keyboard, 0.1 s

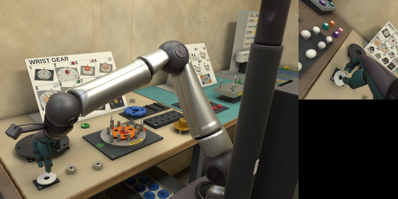R -272 432 614, -1 100 1, -66 -2 75, 19, tips 15 30 125, 24 63 126, 6 64 126, -10 40 66, -21 39 60. Base. Camera 1338, 2 34 94, 100 -5 0

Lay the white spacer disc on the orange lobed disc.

> d1 f5 s3 j1 z44 index -1 1 -1 middle 0 5 -1
